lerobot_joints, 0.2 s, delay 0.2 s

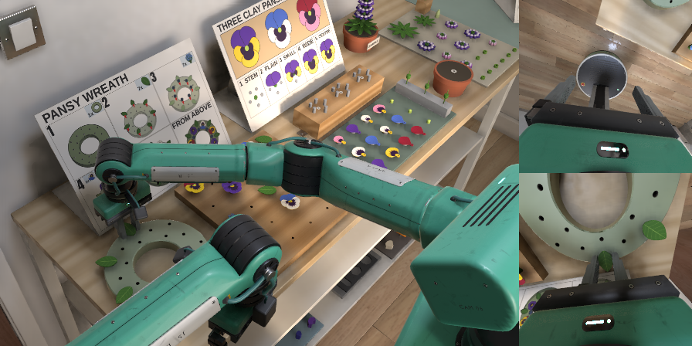R joints 71 16 -67 57 -115 93 50, 754 -133 42, 0 0 -100, 23 97 0, 25. L joints 93 21 -78 128 -79 99 -72, 359 22 232, -1 0 -100, 0 -100 0, 110. Torso joints 579. Base. Camera 144 382 1019, 34 -60 -72, -85 -53 4
{"right_j1.pos": 70.8, "right_j2.pos": 15.5, "right_j3.pos": -67.2, "right_j4.pos": 56.7, "right_j5.pos": -115.1, "right_j6.pos": 93.4, "right_j7.pos": 49.8, "right_grip.pos": 23, "left_j1.pos": 92.8, "left_j2.pos": 21.0, "left_j3.pos": -77.7, "left_j4.pos": 128.1, "left_j5.pos": -79.5, "left_j6.pos": 98.8, "left_j7.pos": -71.9, "left_grip.pos": 100, "t1.pos": 579.0, "forward.pos": 0.0, "left.pos": 0.0, "turn_left.pos": 0.0}

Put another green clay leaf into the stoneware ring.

{"right_j1.pos": 70.7, "right_j2.pos": 15.6, "right_j3.pos": -67.3, "right_j4.pos": 56.9, "right_j5.pos": -115.2, "right_j6.pos": 93.3, "right_j7.pos": 49.9, "right_grip.pos": 36, "left_j1.pos": 92.8, "left_j2.pos": 21.0, "left_j3.pos": -77.7, "left_j4.pos": 128.1, "left_j5.pos": -79.5, "left_j6.pos": 98.8, "left_j7.pos": -71.9, "left_grip.pos": 100, "t1.pos": 579.0, "forward.pos": 0.0, "left.pos": 0.1, "turn_left.pos": 0.0}
